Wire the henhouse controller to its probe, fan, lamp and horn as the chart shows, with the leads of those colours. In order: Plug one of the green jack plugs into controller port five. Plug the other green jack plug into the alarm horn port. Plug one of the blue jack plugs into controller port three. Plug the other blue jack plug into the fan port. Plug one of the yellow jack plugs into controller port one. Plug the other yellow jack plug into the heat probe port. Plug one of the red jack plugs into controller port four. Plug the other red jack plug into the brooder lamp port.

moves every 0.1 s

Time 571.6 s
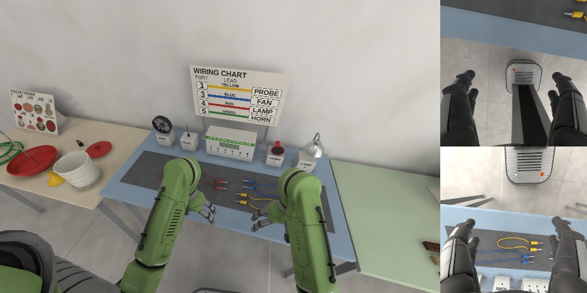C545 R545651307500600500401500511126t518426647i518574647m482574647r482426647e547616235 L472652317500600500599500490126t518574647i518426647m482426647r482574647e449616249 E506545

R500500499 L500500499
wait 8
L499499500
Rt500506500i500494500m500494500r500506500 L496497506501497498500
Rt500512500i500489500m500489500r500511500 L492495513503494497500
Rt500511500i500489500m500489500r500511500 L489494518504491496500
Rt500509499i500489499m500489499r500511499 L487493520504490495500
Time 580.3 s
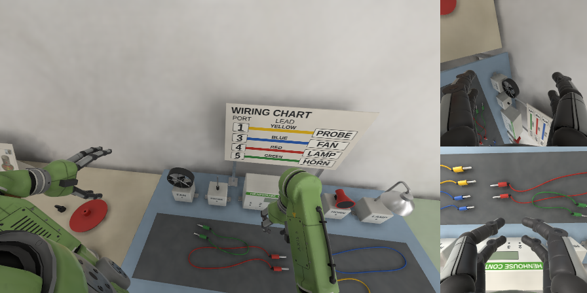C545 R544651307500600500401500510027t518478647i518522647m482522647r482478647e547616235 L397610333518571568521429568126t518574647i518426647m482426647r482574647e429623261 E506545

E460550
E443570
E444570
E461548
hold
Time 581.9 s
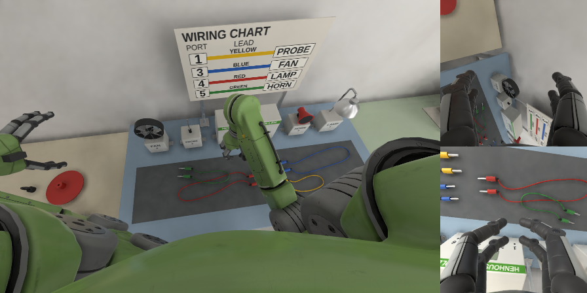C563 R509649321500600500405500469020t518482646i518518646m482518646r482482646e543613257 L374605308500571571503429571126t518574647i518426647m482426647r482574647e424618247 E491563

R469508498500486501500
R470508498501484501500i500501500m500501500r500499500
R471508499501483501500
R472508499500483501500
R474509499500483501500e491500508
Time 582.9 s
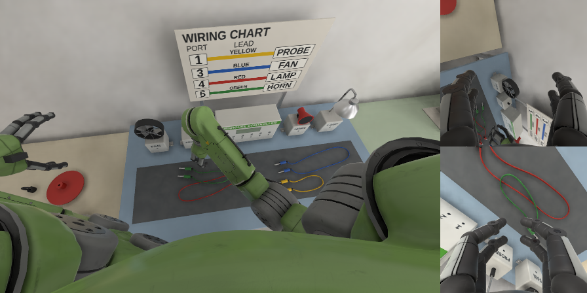C563 R482659320500600500438500421022t518481647i518519646m482519646r482481646e533618267 L374606308500571571503429571126t518574647i518426647m482426647r482574647e424618247 E491563

R482511499500482501500
R484512499500482501500
R485511499501482501500
R486511498501482501500
R487513497500484500500
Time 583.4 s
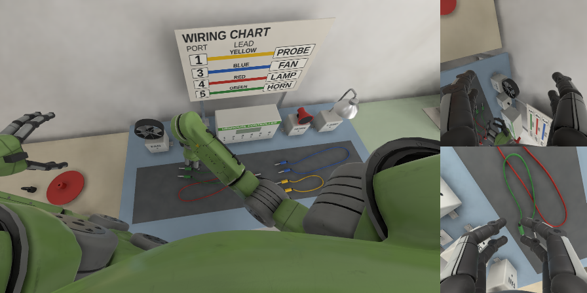C563 R472666320500600500470500405022t518481647i518519646m482519646r482481646e528620269 L374606308500571571503429571126t518574647i518426647m482426647r482574647e424618247 E491563

R488514498500484500500
R489514499500485501500
R490515499501486501500
R491519499501489501500
R492521499500492501500
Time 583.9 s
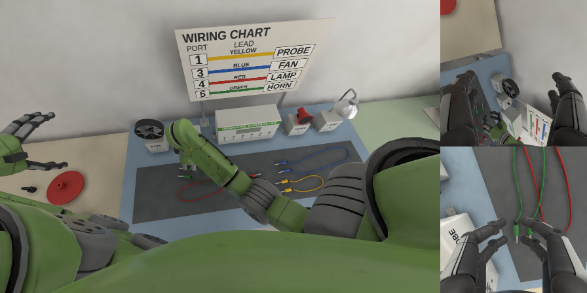C563 R466675319500600500494500400022t518481647i518519646m482519646r482481646e525622271 L374606308500571571503429571126t518574647i518426647m482426647r482574647e424618247 E491563

R495522499500496501500
R497520499
R499513499
hold
hold
hold
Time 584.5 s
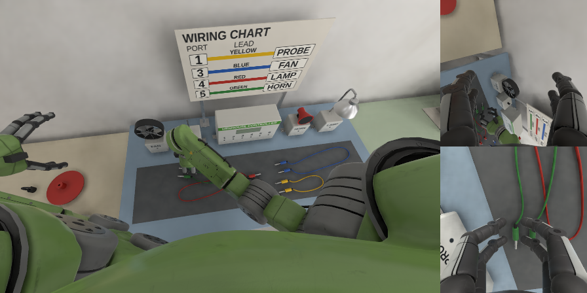C563 R464682319500600500496500400022t518481647i518519646m482519646r482481646e525625271 L374606308500571571503429571126t518574647i518426647m482426647r482574647e424618247 E491563

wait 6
R501501499500499500500
R501503498
R501505498500499500500
R501505498
R500505498
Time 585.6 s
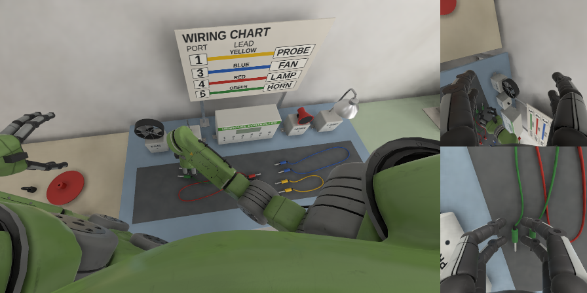C563 R464684319500600500497500400022t518481647i518519646m482519646r482481646e525625271 L374606308500571571503429571126t518574647i518426647m482426647r482574647e424618247 E491563

R500505499
R501505499
R501505499
R501505499
R501505500
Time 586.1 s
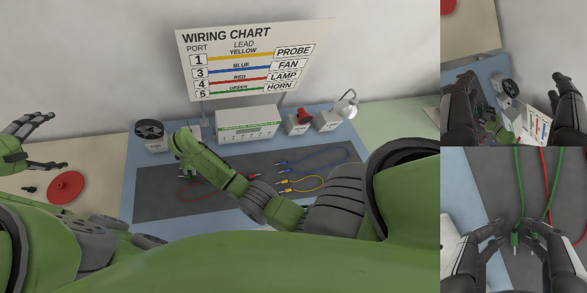C563 R464687319500600500497500400022t518481647i518519646m482519646r482481646e525626271 L374606308500571571503429571126t518574647i518426647m482426647r482574647e424618247 E491563

R501505500
R501504499
R501503499
R501502499
R501503499
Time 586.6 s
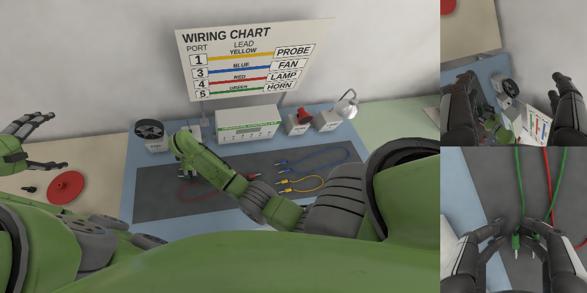C563 R464689319500600500497500400022t518481647i518519646m482519646r482481646e525627271 L374606308500571571503429571126t518574647i518426647m482426647r482574647e424618247 E491563

R501499499
R501499499t500499499
Ri500500501
hold
hold
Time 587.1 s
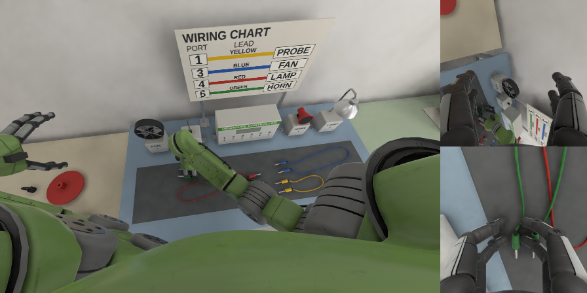C563 R464689319500600500497500400023t518480646i518519647m482519646r482481646e525627271 L374606308500571571503429571126t518574647i518426647m482426647r482574647e424618247 E491563

hold
R501499499i500501500
R501498498500502500500
R501497496500506500500
R501498495500509500500
R500499496501507500500t500501501
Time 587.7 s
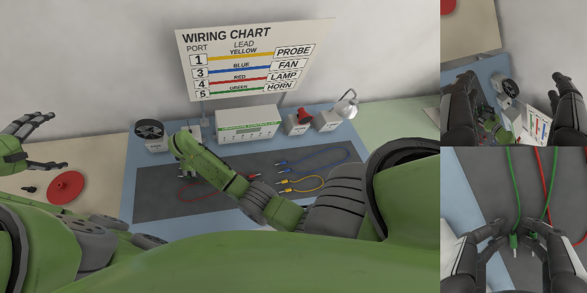C563 R464688318500600500492500400024t518480646i518520647m482519646r482481646e525627270 L374606308500571571503429571126t518574647i518426647m482426647r482574647e424618247 E491563

hold
hold
hold
hold
R502501500500501500500
R502502500500502500500
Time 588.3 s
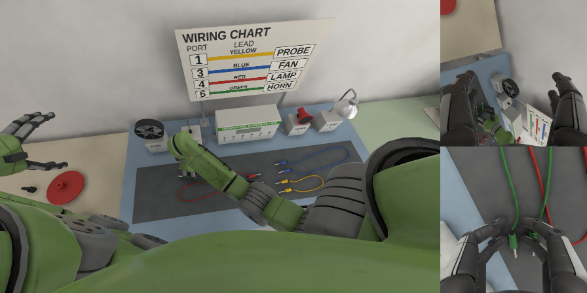C563 R464689317500600500486500401023t518481647i518520647m482519646r482481646e525627270 L374606308500571571503429571126t518574647i518426647m482426647r482574647e424618247 E491563

R501503500
R501503499
R501499499i500499500
hold
hold
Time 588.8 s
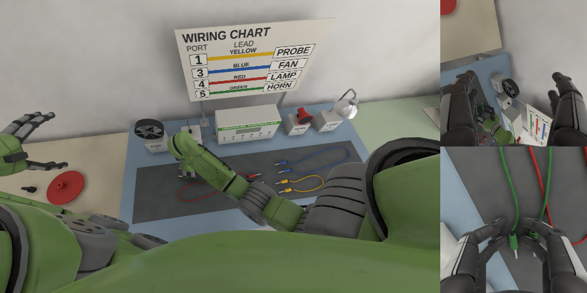C563 R464689318500600500486500401022t518481647i518519647m482519646r482481646e525628270 L374606308500571571503429571126t518574647i518426647m482426647r482574647e424618247 E491563

hold
hold
hold
hold
R501500499
R501501499
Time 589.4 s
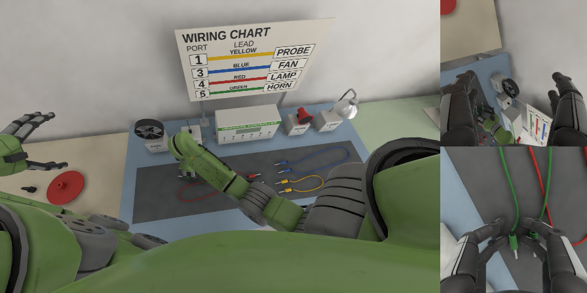C563 R464689317500600500486500401022t518481647i518519647m482519646r482481646e525628270 L374606308500571571503429571126t518574647i518426647m482426647r482574647e424618247 E491563

hold
R501501499
Ri500501500
Rt500499499
hold
Rm500501501
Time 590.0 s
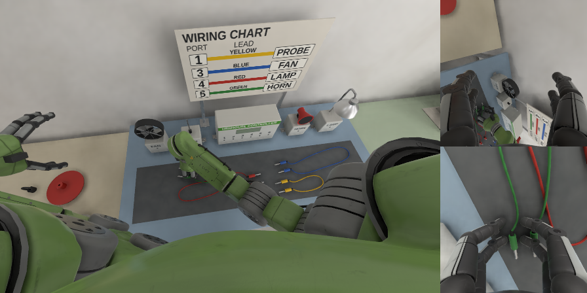C563 R464689317500600500486500401023t518480646i518519646m482519646r482481646e525628270 L374606308500571571503429571126t518574647i518426647m482426647r482574647e424618247 E491563

hold
Rt500500501
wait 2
R502501501500497500500
R502500502500494500500
R503501502500492500500m500501501
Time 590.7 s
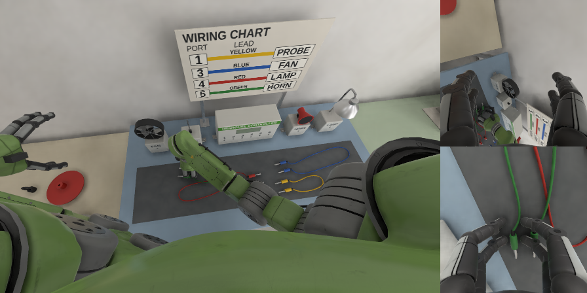C563 R464689318500600500491500400023t518480647i518520646m482520647r482481646e525627270 L374606308500571571503429571126t518574647i518426647m482426647r482574647e424618247 E491563

R503501501500492500500
R503501500500495500500
R503501500
hold
Rt500504500i500498500m500497500r500502500
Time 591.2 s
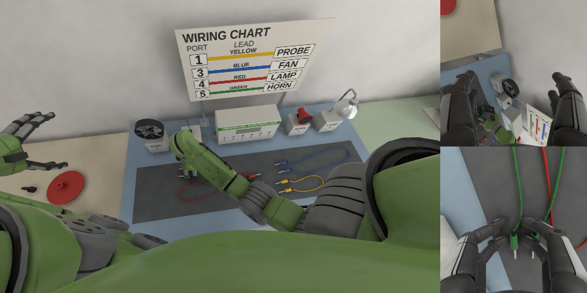C563 R464689319499600500497500400023t518480647i518520646m482520647r482481646e525627270 L374606308500571571503429571126t518574647i518426647m482426647r482574647e424618247 E491563

Rt500506499i500495500m500494499r500504500
hold
Rt500506500i500495500m500494500r500504500
Ri500495500m500494500r500504500
Ri500495500m500495500r500504500
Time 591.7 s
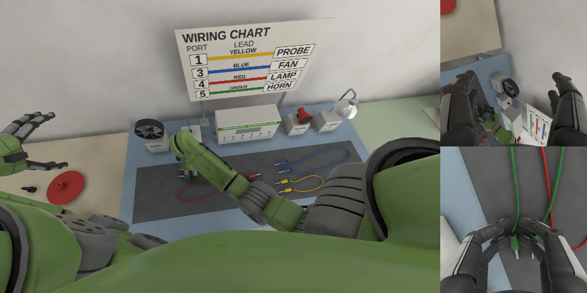C563 R464689319500600500497500400009t518489647i518514647m482515647r482486646e525627271 L374606308500571571503429571126t518574647i518426647m482426647r482574647e424618247 E491563

Ri500498499m500497499r500501499
Rt500510495i500486493m500483493r500514494
Rt500518491i500476487m500472486r500525488
Rt500516492i500478489m500475488r500524489
Rt500507497i500489495m500482492r500517493
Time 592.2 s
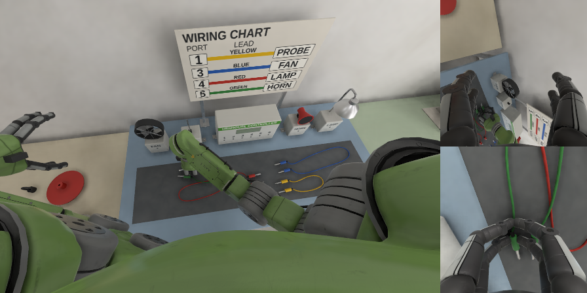C563 R465689319500600500497500400000t518496644i518506643m482512646r482488645e525627270 L374606308500571571503429571126t518574647i518426647m482426647r482574647e424618247 E491563

Rt500504498i500493497m500486494r500513495
Rt500503499i500494498m500487495r500512496
Rt500502499i500495499m500488496r500511496
Ri500496498m500489496r500510496
Rt500501500i500497499m500490497r500509497
Ri500498499m500491497r500508497
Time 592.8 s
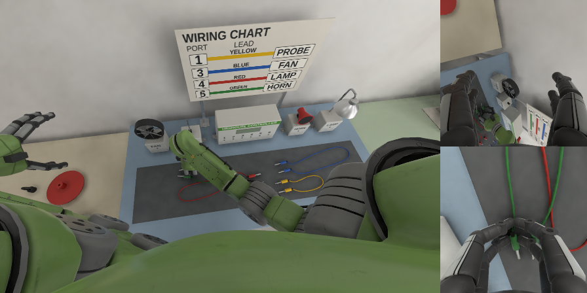C563 R465689319500600500497500400000t519495644i518507644m482513646r482487646e525627270 L374606308500571571503429571126t518574647i518426647m482426647r482574647e424618247 E491563

Rt500500501i500499500m500492498r500507498
Rm500493498r500506498
Rt500499501i500501501m500494499r500505499
Rm500495499r500504499
Rt500498500i500502501m500496499
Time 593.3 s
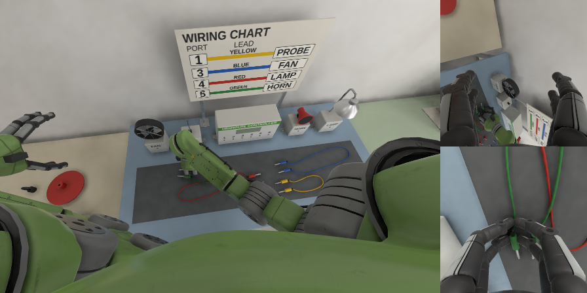C563 R465689319500600500497500400000t519495646i518508645m482513647r482487647e525627270 L374606308500571571503429571126t518574647i518426647m482426647r482574647e424618247 E491563

Rt500494500i500505501m500499499r500501499
Rt500490501i500509502m500504500r500497500
Rt500489501i500509501m500505500r500495500
Ri500508501m500505500
Rm500505500r500496500
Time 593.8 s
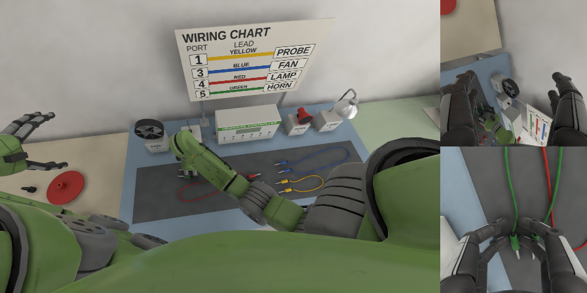C563 R465689319500600500497500400016t519484646i518515646m482516646r482484646e525627270 L374606308500571571503429571126t518574647i518426647m482426647r482574647e424618247 E491563

Ri500504500r500496500
Rt500498500
R501500499500496500500i500504501m500502501r500499501
R501499500500490500500
R500499501500486500500t500502499i500497499m500498499r500503499
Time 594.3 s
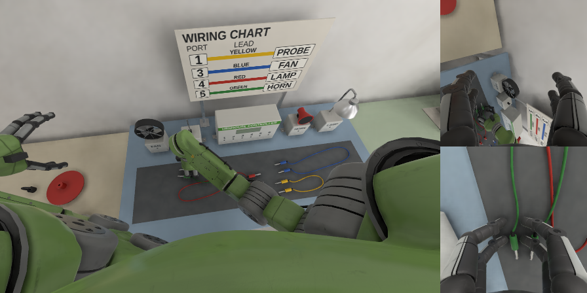C563 R465689319500600500506500400023t518481646i518520647m482520647r482481647e525627270 L374606308500571571503429571126t518574647i518426647m482426647r482574647e424618247 E491563

R500500501500485500500t500507498i500490497m500491497r500509497
R500500501500488500500t500510497i500485495m500486495r500513495
R501500501r500511496
R502500500500498500500t500495502i500506502m500505502r500495502
R502500499i500512504m500507503r500494503
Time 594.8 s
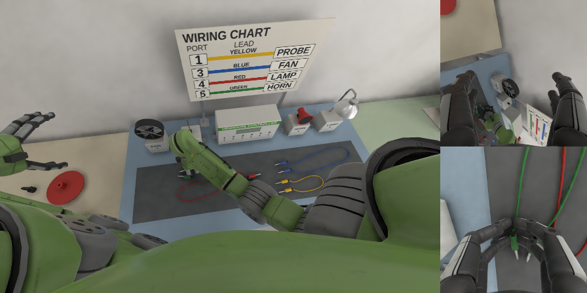C563 R464689319500600500520500402008t518487645i518511644m482514645r482486645e525627271 L374606308500571571503429571126t518574647i518426647m482426647r482574647e424618247 E491563

Ri500514505m500508503r500493503
Ri500505502m500504502
Rt500504500i500496500m500496500r500504500
Rt500505500i500494500
Rt500505500m500494500r500506500
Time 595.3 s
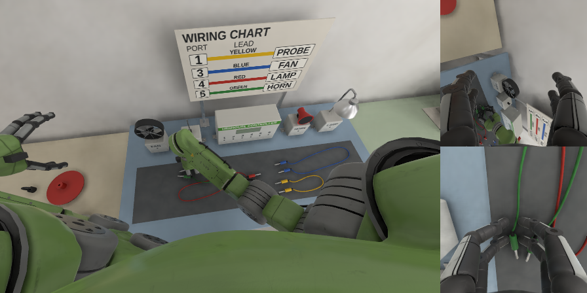C563 R464689319500600500520500402012t518486646i518514647m482515647r482485647e525627271 L374606308500571571503429571126t518574647i518426647m482426647r482574647e424618247 E491563

Rt500501500i500498500m500498500r500502500
Rt500510496i500485494m500484494r500516494
Rt500519491i500472485m500472485r500529485
Rt500520489i500471483m500470482r500532482
Rt500513493i500481489m500474486r500529485
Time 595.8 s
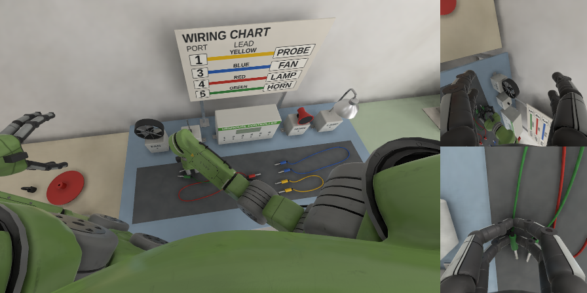C563 R464689319500600500520500402000t518495643i518505643m482510645r482487646e525627271 L374606308500571571503429571126t518574647i518426647m482426647r482574647e424618247 E491563

Rt500508496i500487493m500480491r500523489
Rt500504499i500493497m500487495r500516494
hold
Rr500517493
Rr500516494
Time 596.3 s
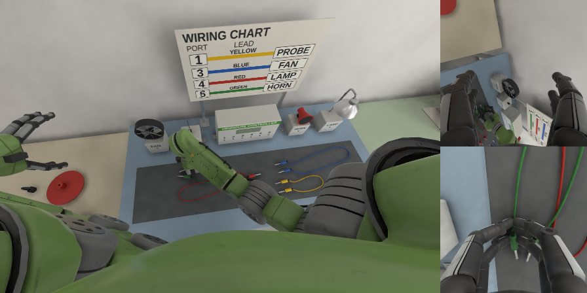C563 R464689319500600500520500402000t518494644i518505644m482511646r482487647e525627271 L374606308500571571503429571126t518574647i518426647m482426647r482574647e424618247 E491563

R501499499t500496502i500506503m500500501r500503500
Ri500507504r500504500
Rt500496502i500508504m500499501
Rr500505499
Ri500500499m500497499
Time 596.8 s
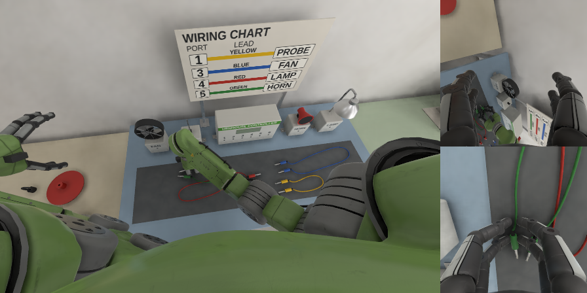C563 R464689319500600500520500402007t518490647i518513648m482513648r482487648e525626271 L374606308500571571503429571126t518574647i518426647m482426647r482574647e424618247 E491563

Rt500504500i500493499r500503499
Rt500505500i500492499
Rt500505500r500502499
Rt500505500i500493499
Rt500506500i500493499m500498499
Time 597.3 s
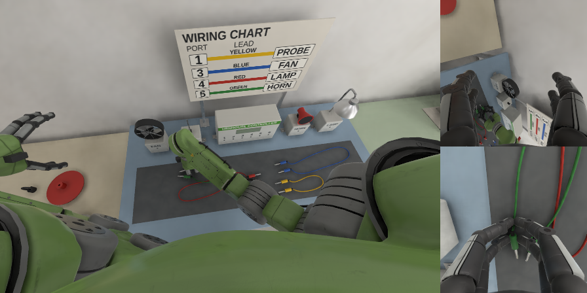C563 R464689319500600500520500402000t519495647i518507648m482513647r482486647e524626271 L374606308500571571503429571126t518574647i518426647m482426647r482574647e424618247 E491563

Rt500503498i500495497m500495498r500505498
R501501500t500513493i500479489m500479491r500522491
Rt500523485i500465477m500465480r500536480
Rt500528482i500460471m500459473r500542473
hold
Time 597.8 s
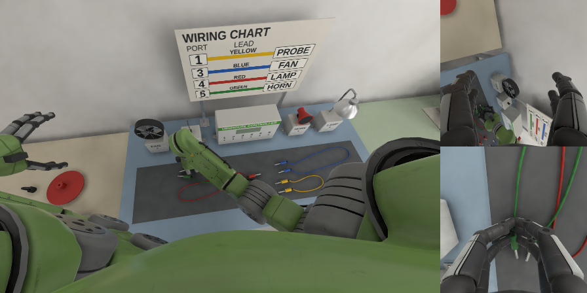C563 R464689319500600500520500402000t519498646i518505647m482511647r482488647e524626271 L374606308500571571503429571126t518574647i518426647m482426647r482574647e424618247 E491563

hold
Rr500540474
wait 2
R501498499
R501495499
R501492500
R501489500
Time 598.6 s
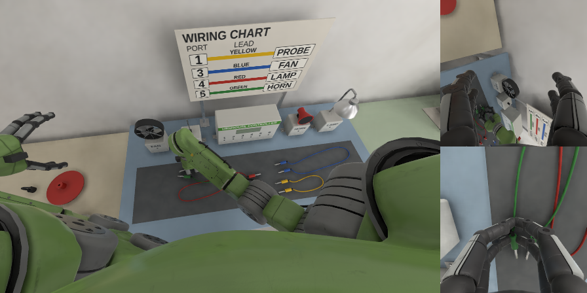C563 R464687319500600500520500402000t519498646i518505647m482510646r482488647e525626271 L374606308500571571503429571126t518574647i518426647m482426647r482574647e424618247 E491563

R501486500
R501484499
R501484499m500461474
R501487499
R501492499
